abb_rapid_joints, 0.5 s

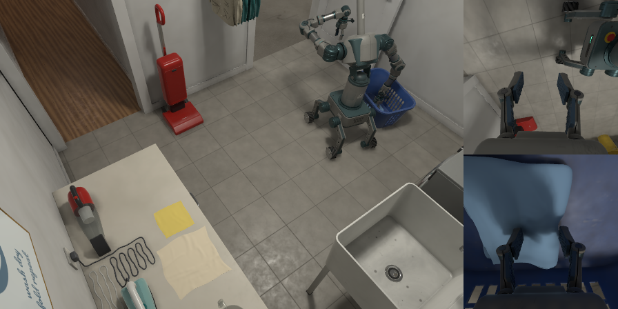R joints 30 47 -80 52 -135 7 -52, 149 -472 40, -1 0 -100, -100 0 1, 58. L joints 123 11 -68 114 100 -109 15, 428 -29 739, -1 -1 -100, -100 0 1, 55. Torso joints 15. Base. Camera -1594 1551 2310, 57 -19 -80, -31 -95 0
T_ROB_R: MoveAbsJ [29.8,47.2,-79.9,51.8,-134.8,7.1,-51.7], vmax, fine, tool0;
T_ROB_R: g_MoveTo 58.2;
T_ROB_L: MoveAbsJ [122.9,11.0,-67.9,114.0,99.6,-109.1,14.9], vmax, fine, tool0;
T_ROB_L: g_MoveTo 55.3;
Set_torso [15.2];
Set_base [0.0,0.0,0.0];

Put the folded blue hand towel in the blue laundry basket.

T_ROB_R: MoveAbsJ [18.4,53.2,-63.7,65.5,-146.5,14.0,-47.8], vmax, fine, tool0;
T_ROB_R: g_MoveTo 70.0;
Set_base [0.0,-0.2,0.0];
